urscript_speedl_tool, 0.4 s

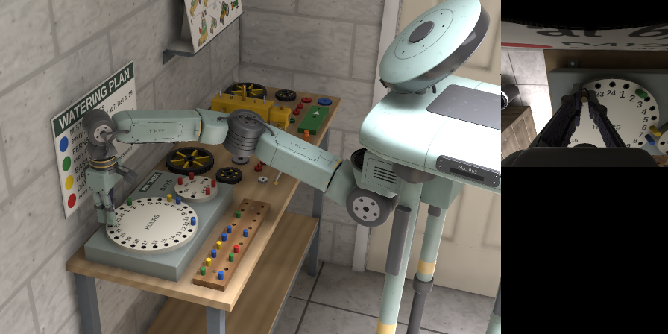R -336 947 1363, 0 100 0, 31 0 95, 10. Base. Camera 1045, 1 51 86, 100 -2 0

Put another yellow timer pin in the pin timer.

speedl(in_tool([0.000, 0.001, 0.035, 0.00, 0.00, 0.00]), a=5)
rq_move(254)
set_base([0.000, 0.000, 0.000])
